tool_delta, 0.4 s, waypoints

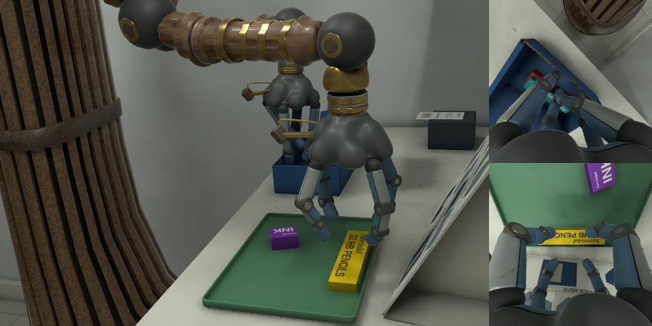R 134 376 821, -1 100 1, 90 0 43, 85, tips 0 -52 179, 53 0 179, 0 53 179, -53 0 179. L 75 383 1281, -6 100 3, -93 -7 36, 0, tips 0 -27 161, 32 -5 189, -1 -35 190, -24 -3 188. Base. Camera 1254, -3 30 95, 100 9 0

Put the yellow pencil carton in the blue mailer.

R501501523500499500499t500500500i499500500m500499500r501500500 L500500500t500499499i500501500m501504499r492500501 B500500500
